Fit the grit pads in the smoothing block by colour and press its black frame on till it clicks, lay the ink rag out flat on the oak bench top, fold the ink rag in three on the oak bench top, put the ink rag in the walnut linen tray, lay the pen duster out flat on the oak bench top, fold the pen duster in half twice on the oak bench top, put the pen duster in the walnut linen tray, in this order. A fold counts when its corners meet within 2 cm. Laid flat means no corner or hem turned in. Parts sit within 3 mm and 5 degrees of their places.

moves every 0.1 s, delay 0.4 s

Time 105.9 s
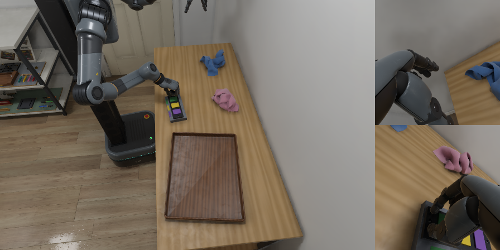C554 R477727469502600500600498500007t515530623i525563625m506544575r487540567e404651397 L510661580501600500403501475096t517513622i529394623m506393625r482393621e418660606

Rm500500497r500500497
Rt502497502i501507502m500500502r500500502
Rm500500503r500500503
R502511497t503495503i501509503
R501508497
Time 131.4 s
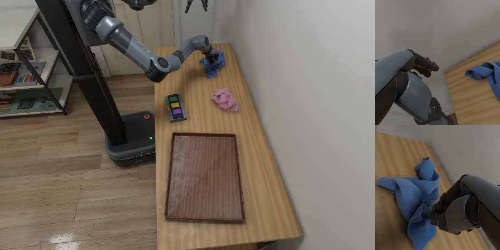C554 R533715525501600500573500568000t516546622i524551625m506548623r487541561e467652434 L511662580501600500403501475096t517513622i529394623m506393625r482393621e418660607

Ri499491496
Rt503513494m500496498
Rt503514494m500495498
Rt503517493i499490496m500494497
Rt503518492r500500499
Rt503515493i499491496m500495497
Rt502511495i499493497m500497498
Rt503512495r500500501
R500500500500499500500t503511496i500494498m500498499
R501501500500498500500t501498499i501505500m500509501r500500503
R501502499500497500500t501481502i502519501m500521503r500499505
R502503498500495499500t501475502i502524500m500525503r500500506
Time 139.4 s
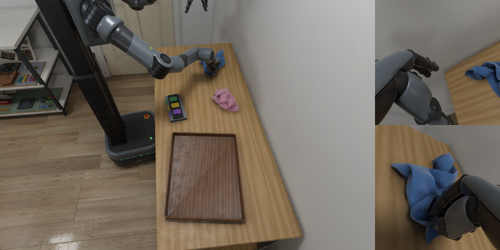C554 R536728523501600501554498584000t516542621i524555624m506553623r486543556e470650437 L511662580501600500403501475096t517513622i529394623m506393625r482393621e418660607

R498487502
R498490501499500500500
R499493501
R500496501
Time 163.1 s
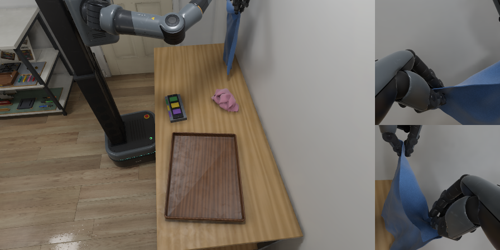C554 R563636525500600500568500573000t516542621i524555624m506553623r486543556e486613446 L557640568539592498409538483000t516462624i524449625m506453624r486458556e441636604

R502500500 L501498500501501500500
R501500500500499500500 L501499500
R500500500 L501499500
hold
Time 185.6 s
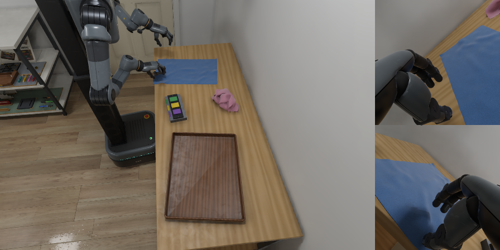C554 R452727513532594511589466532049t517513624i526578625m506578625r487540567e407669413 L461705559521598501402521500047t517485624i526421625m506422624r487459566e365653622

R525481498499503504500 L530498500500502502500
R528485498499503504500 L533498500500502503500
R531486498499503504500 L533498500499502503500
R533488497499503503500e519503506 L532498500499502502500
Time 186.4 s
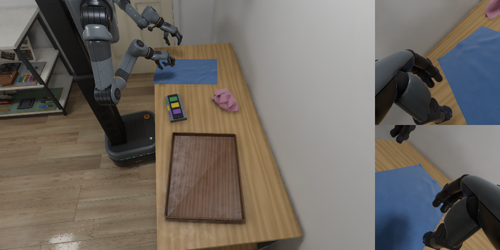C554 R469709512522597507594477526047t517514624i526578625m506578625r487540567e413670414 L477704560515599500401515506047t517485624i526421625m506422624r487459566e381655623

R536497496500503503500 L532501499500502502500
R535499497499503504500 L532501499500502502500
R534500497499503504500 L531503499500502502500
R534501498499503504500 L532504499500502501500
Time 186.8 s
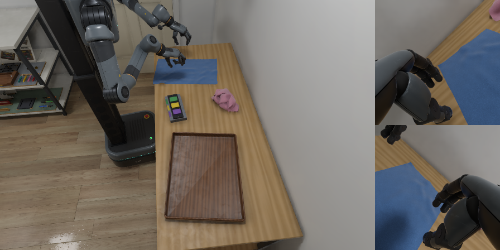C554 R484706510517598504596483522047t517514624i526578625m506578625r487540567e422671417 L491704560512599500401512509047t517484624i526421625m506422624r487459566e394656621

R534503498499503503500 L532505499500502501500
R534504497499503503500e521497509 L532507498500502502500
R534505496500503504500 L531508498500502502500
R533505495500503504500 L530508498500502501500
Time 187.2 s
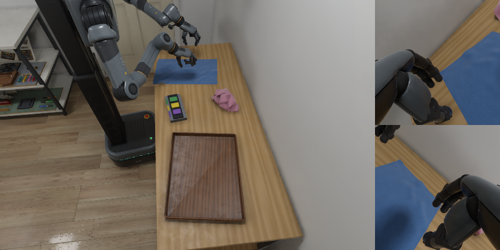C554 R499705509511599502598489518047t517514624i526578625m506578625r487540567e432671422 L505705560508600500401508512047t517485624i526421625m506422624r487459566e406656618

R531506496499502503500 L528508499500502501500
R529507497499502502500 L525508499500501501500
R526507498500502502500 L522508499500501501500
R521507498 L518507499500501501500
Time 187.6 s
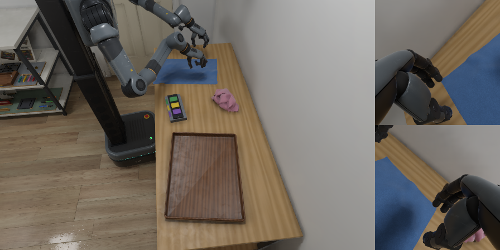C554 R514707508505600501599495514047t517514624i526578625m506578625r487540567e440670426 L519708559505600499401505515047t517484624i526421625m506422624r487459566e418655613

R516506498 L515505500500501501500
R512504499 L510503500
R507502499 L506502500e506496497
R504501499 L503502500
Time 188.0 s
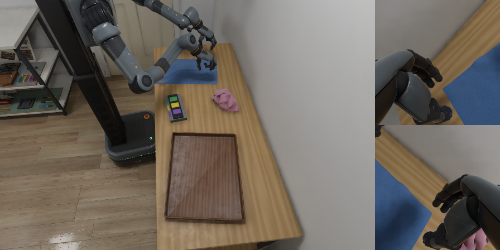C554 R526710507500600500599500511047t517514624i526578625m506578625r487540567e447669431 L530712559502600499402502517047t517485624i526421625m506422624r487459566e427653606

L502500500
hold
hold
hold
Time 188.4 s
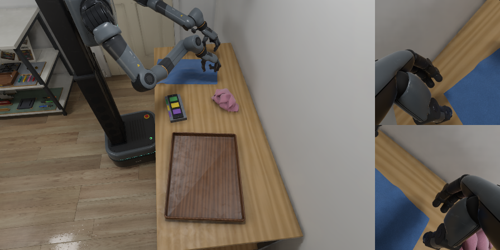C554 R532712506500600500599500510047t517514624i526578625m506578625r487540567e450668433 L535713559501600499402501518047t517485624i526421625m506422624r487459566e431652603

R500503501 L499503499500500499500
R500508502500500499500 L499508499
R500513502 L499514499500500499500
R500518501e499502501 L500518500
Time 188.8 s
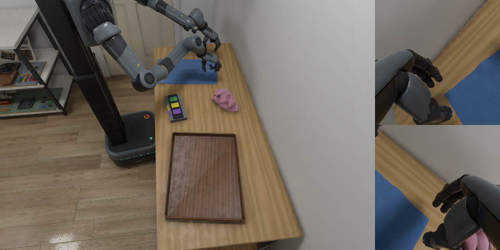C554 R532713506500600500599500510047t517514624i526578625m506578625r487540567e450668433 L535713559501600499402501518047t517485624i526421625m506422624r487459566e431652603

R500522500 L500522499
R500524499 L500524499
R499524500 L500524500
R499523500 L499523500
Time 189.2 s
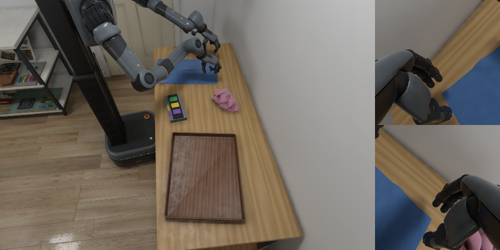C554 R533717507501600500599499510047t517514624i526578625m506578625r487540567e449669434 L535718558502600499402503518047t517485624i526421625m506422624r487459566e431653602

R500520500500500499500 L500520500
R500516500 L500516500
R499512500 L500511500
R500508500 L499508500
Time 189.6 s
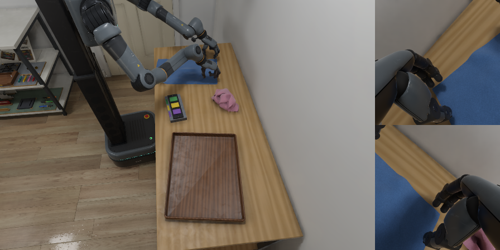C554 R532727507501600500599499510047t517514624i526578625m506578625r487540567e448670436 L535728558502600499402502518047t517485624i526421625m506422624r487459566e431656597

R500505500 L499505500
R500502500 L500503501
R501501500 L502502500
R503501500 L503502500
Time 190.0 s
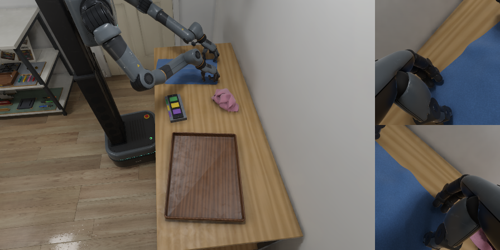C554 R532733507502600500599498510047t517514624i526578625m506578625r487540567e447672438 L535734558503600499402503518047t517485624i526421625m506422624r487459566e431658594

R505501500 L505502500
R507501500 L507501500
R508500499t500501500 L508501500t500499499
R508500499 L508501500
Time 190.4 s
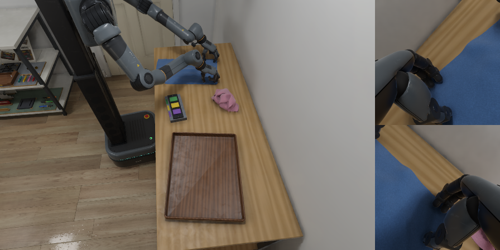C554 R533734507502600500599498510047t517514624i526578625m506578625r487540567e447672438 L536735558503600499402503518048t517485624i526421625m506422624r487459566e431659593

R508501499t501502500 L508501499
R507501500 L506500499
R504501500 L505500500t500498500
R503500500
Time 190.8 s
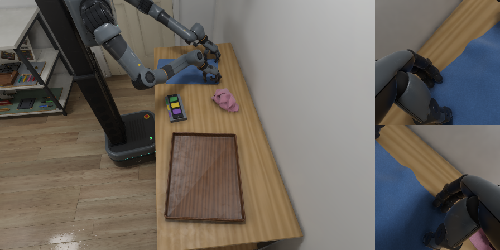C554 R535734507502600500599498510048t516514624i526578625m506578625r487540567e448671439 L538735558502600499402502518048t517486623i526421625m506422624r487459566e434658591

R502497499 L502498500
R501494500 L501494500
R500490500e503496496 L501490500
R501488500t500499500 L501488500t500501500
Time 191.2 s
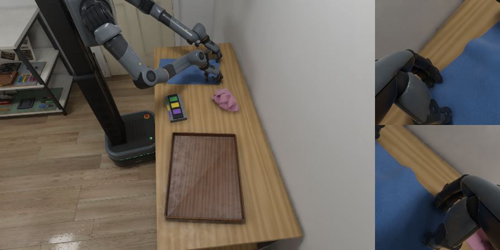C554 R538734507502600500599498510047t517515624i526578625m506578625r487540567e450671440 L541735558502600499402503518047t517485623i526422625m506422624r487459566e436657588

R504487499 L504487500
R506489499 L506488500
R507491500 L507491500
R507494500 L507494500
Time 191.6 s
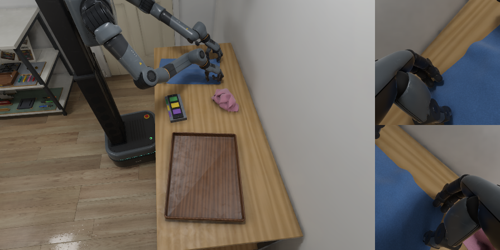C554 R538731506502600500599498510046t517516624i526578625m506578625r487540567e450670439 L541732558503600499402503518046t517484623i526421625m506422624r487459566e436656589

R506497499 L506497499
R504498500 L504498500
L502499500
hold
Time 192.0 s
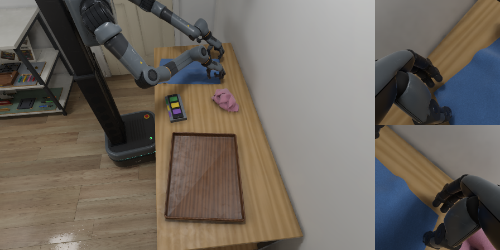C554 R541727506502600500599498510047t517515624i526578625m506578625r487540567e452668439 L544728558503600499402503518047t517485623i526421625m506422624r487459566e437654590

hold
R500501500500502500500 L500501500500498500500
R500503500500504501500 L499503500500497500500
R500506501 L499506500
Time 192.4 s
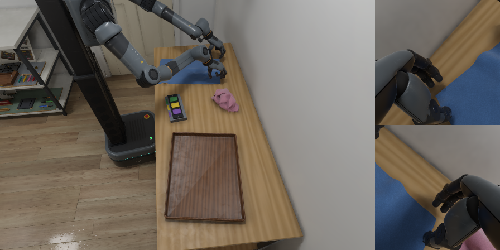C554 R542726506502600500599498510047t517515624i526578625m506578625r487540567e453668440 L545727558503600499402503518047t517485623i526421625m506422624r487459566e439653588

R501509502 L500509500500499500500
R501511502 L500511501
R501513502 L500512501
R500512501 L500512501
R500510501 L499511501
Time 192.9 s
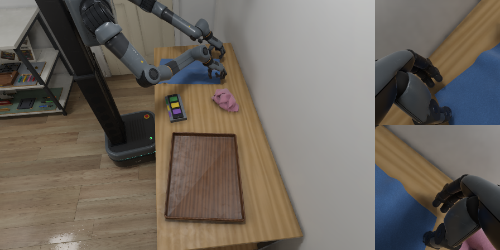C554 R542728506501600500600499507047t517515624i526578625m506578625r487540567e453668441 L545729558503600499401503515047t517485623i526421625m506422624r487459566e439654587

R500507500 L499507500
R500504500 L500504499
L500503500t500500501
hold
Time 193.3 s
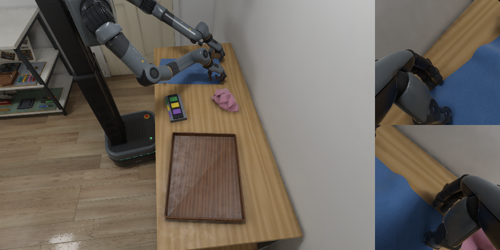C554 R543733507501600500600499507047t517515624i526578625m506578625r487540567e453669444 L545734558502600499401502515047t517485623i526421625m506422624r487459566e439655584

hold
Rt499500500
Rt500506500i499494500m500494500 Lt501494500i499505500m500505500
Rt500511500i499489500m500489500 Lt501489500i499511500m500511500
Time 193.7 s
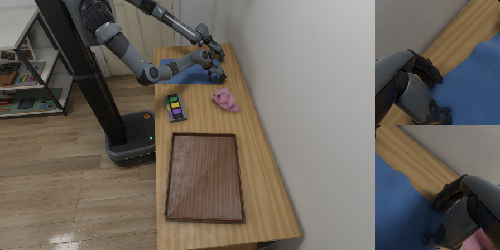C554 R543734507501600500600499507047t517515624i526578625m506578625r487540567e453669444 L545735558503600499401503515047t516485623i526421625m506422624r487459566e440655582

Rt500512500i499488500m500488500 Lt500488500i499512500m500511500
Rt500510500i499494500m500495500 Lt500495500i500501500m500503500
Rt500504500i500496500m500496500 Lt501488497i500505498m500505498r500500499
Rt500504500 Lt503476493i499512497m500510497r500500497
Rt501510497i499493498m500494498r500500499 Lt504469489i499517496m500514495
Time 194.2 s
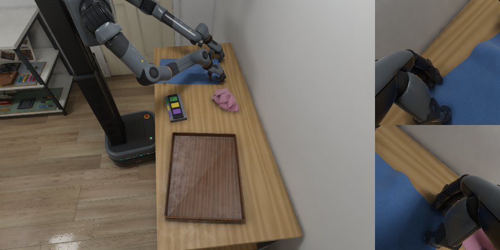C554 R543734507501600500600499507038t517519624i526573625m506573625r487540567e453669444 L545735558502600499401502515039t516482624i526426625m506427624r487459566e440655582

Rt502521494i499488497m500489496r500500497 Lt503478491m500511496r500500497
Rt502520493i499489496m500490496 Lt501489496i499508498m500507498r500500497
Rt501509497i500494498m500495498r500500497 Lt500494499i500506499m500502501
Rt500500501i500499500m500499500r500500497 Lt500499501i500504500m500500502r500500497
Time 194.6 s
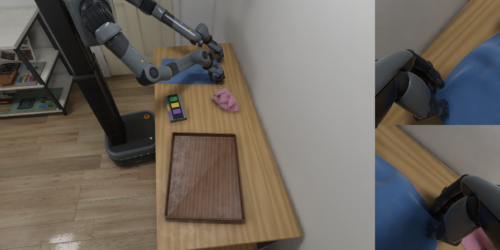C554 R543734507501600500600499507023t516526624i525565625m506565625r487540567e453669444 L545736558502600499401502515015t517467622i525436623m506436623r487459565e440655582

Rt500497501i500500501m500501501r500500497 Lt499501502
Rt500495502m500501502r500500497 Lt499503502i500503500m500499501r500499497
Rr500500497 Lt499504502i500502500m500499501
Rt499496502i500501501m500501501r500501498 Lt500504501
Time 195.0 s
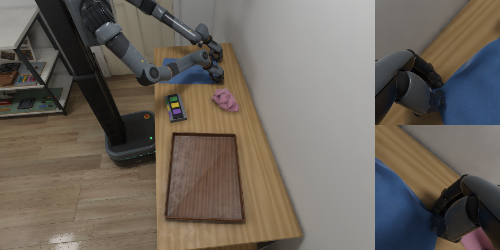C554 R543735507501600500600499507000t518541620i524557622m506557622r487540564e453669444 L545736558503600499401503515000t518456619i525441623m506444621r487459561e439655582

Rr500501500 Lt500504501m500499501r500500501
Rt499497501r500500502 Li500499501m500499501r500500502
Rr500500503 Lt500503501r500500503
Rr500500503 Lm500499501r500501503
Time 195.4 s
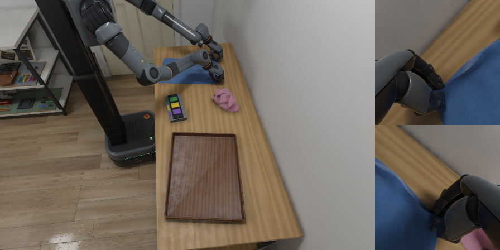C554 R543735507501600500600499507003t518537622i524556623m506558623r487540560e453669444 L545735558503600499401503515000t517460621i524443624m506443623r487458558e439655582

Rt500497501r500500503 Lr500501503
Rm500500501 Lt500502501r500501503
Rt500498501r500499502
Rt500506498i500496499m500496499 Lt500493498i500503499m500504499
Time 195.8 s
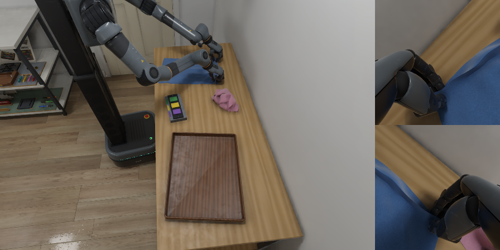C554 R543735507501600500600499507006t517536623i524557624m506558624r487541561e453669444 L545735558503600499401503515004t517463622i524444624m506442624r487458560e440655582

Rt502517494i499491497m500491496r500500498 Lt502483494i499508497m500509496r500499499
Rt503526488i499486494m500487493r500500497 Lt503473488i499514495m500513494r500500497
Rt503524489m500489494 Li499513495m500512494r500500497
Rr500500497 Lr500500497
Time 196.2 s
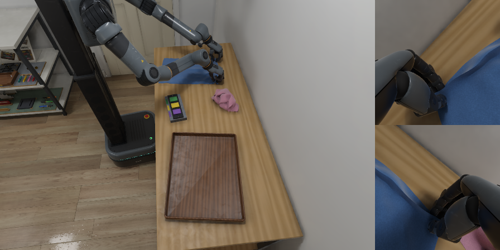C554 R543735507501600500600499507006t517535623i524557624m506558624r487540564e453669444 L545735558503600499401503515004t517463623i524443624m506442624r487460564e439655582

Rt503524489i499487495m500489495 Lt503475488i499514494m500510495r500500497
Rr500500497
Rm500488494r500501497 Lm500510495r500499498
Rt503525489i499486495m500488494 Lt503475488i499515494
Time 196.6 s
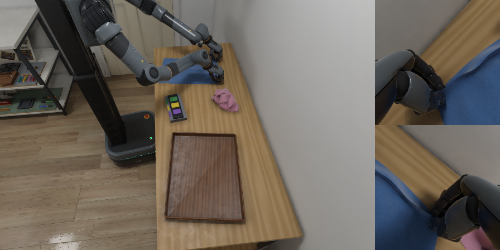C554 R543735507501600500600499507000t517539622i524555623m506555623r487540562e453669444 L545735558503600499401503515000t517459622i524445624m506447622r487459561e439655582

Ri499486494 Lr500499499
Rt503526488m500488494r500501499 Lt503474488r500499499
Ri499485494m500487494 Lm500511495
Rr500501499 Lr500499499
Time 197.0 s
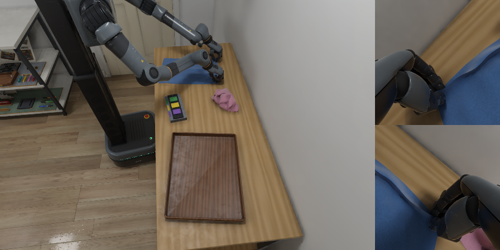C554 R543735507501600500600499507000t517539622i524555624m506554623r487541558e453669444 L545735558503600499401503515000t517459622i524445624m506448623r487459558e439655582

Lm500511494
Rt503527487m500487493 Lt503473487i499516494
Ri499485493
Rt504528487 Lm500511494
R500501500 L499502501i499516493
R500499500 L499501501m500511494
R499497500 L498499501t504472487
R498495500 L497496501
R497493500500500499500 L497493500m500512494e497499512
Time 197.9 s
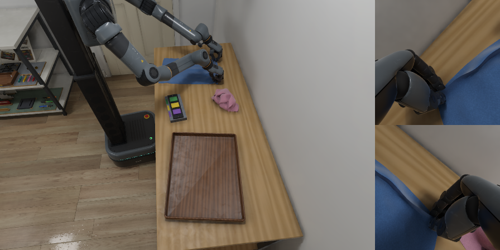C554 R543735507501600500600499507000t517538622i524554624m506554624r486543556e453669444 L545735558503600499401503515000t517460623i524446625m506448623r486457556e439655582

R495491501500500498500 L496491500500500498500
R494490501499500496500e496500493 L494490501500500496500i499517493m500512493
R493489501499500494500 L492490501499500495500t504471486
R491489500500500493500 L491489500499500494500
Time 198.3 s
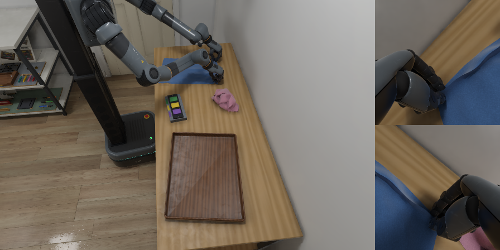C554 R542734507501600500600499507000t517538622i524554624m506554624r486543556e453669444 L544735558503600499401503515000t517460623i524446625m506448623r486457556e438655584

R489490500500500493500 L490489500500500493500
R490490500500500493500 L489490500500500492500m500512493
R489490500500500493500 L489491501499500492500
R489491501499500493500 L489491501499500493500
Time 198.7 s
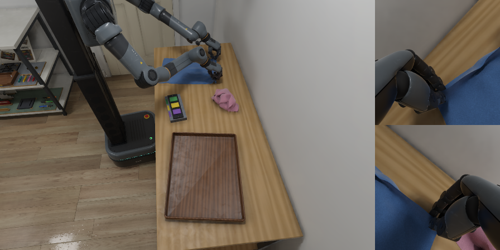C554 R540729507507600499600493507000t517538622i524554624m506554624r486543556e451670440 L542730558508600499401508515000t517460623i524446625m506449623r486457556e435657591

R488492501499500493500 L489492501500500493500
R488492501500500493500 L488493500500500493500
R488492500500500493500 L487493500500500493500
R488492501500500493500 L487492501499500493500
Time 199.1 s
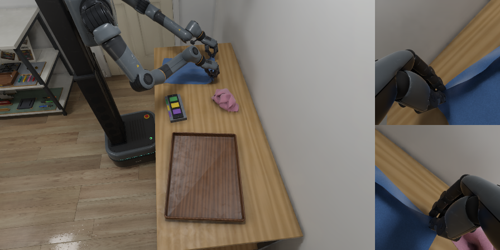C554 R536725507517598499598483507000t518539622i524554624m506553624r486543556e446672436 L538726558519598499403519515000t517460623i524446625m506449623r486457556e426661597

R487493501500500493500 L487492501499500492500
R486493501500500492500e491501492 L487493501500500492500e480508504
R486495500499500492500 L487495500500500493500
R487497500499500493500 L487497500500501493500
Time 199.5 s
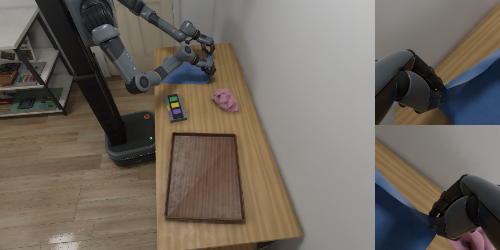C554 R531721507528596499596472507000t518539622i524554624m506553623r486543556e441673434 L534722559529596499405529515000t517460623i524446625m506449623r486457556e417666600

R487498500500500493500 L486498500500501493500
R486500500500500493500 L486500500499500493500
R485502500500500493500 L486501500499500492500
R485503500500500493500 L486503500500500492500
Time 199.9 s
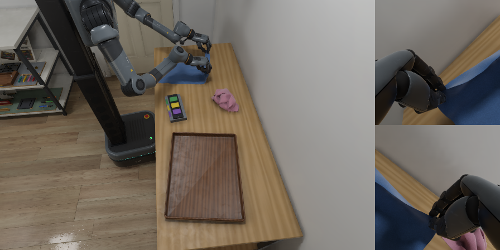C554 R526718508539592498592461507000t518539622i524554624m506552623r486543556e436674431 L528719559539592499409539514000t517460623i524446625m506449623r486457556e408669601

R486503500499500493500 L486504501500500493500
R486504500499500493500 L486503501499500492500
R486505501500500493500 L486504501499500492500
R487505501500500493500 L487504500500500492500
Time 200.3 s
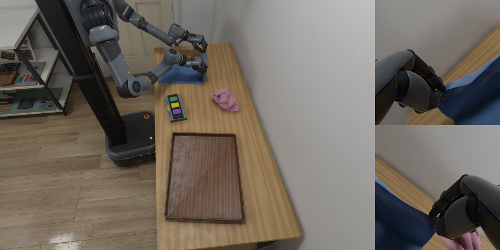C554 R520717507548588498587452507000t518539622i524555624m506552623r486543556e431675429 L523718559549587498414549515000t517460623i524446625m506449623r486457556e398675597

R487506501500500493500 L488505500500500493500
R488506500500500494500 L488509501500500495500
R490507500500499495500 L489510501500500496500
R492506501 L491507501
